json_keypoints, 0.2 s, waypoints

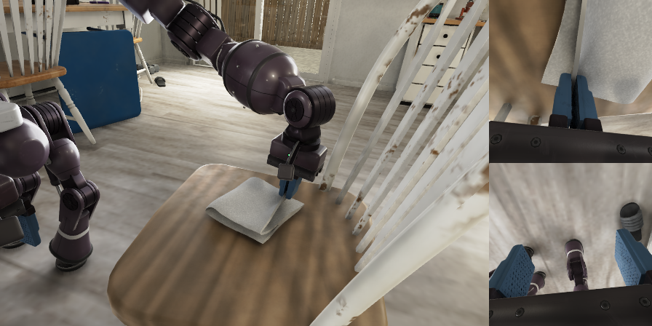R 546 -220 533, 0 0 -100, 0 -100 0, 94. L 847 151 504, -9 2 -100, -98 18 9, 4. Camera 932 -378 836, -29 83 -47, 94 35 5
{"right": {"points": [546.6, -219.8, 652.6, 546.4, -162.7, 532.6, 546.2, -276.7, 532.5]}, "left": {"points": [857.0, 148.7, 623.4, 834.9, 153.1, 505.0, 858.4, 148.7, 502.8]}}

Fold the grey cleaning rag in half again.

{"right": {"points": [546.5, -219.9, 652.8, 546.3, -162.8, 532.8, 546.2, -276.8, 532.7]}, "left": {"points": [862.7, 148.0, 613.2, 837.4, 153.2, 495.3, 862.8, 148.5, 492.5]}}
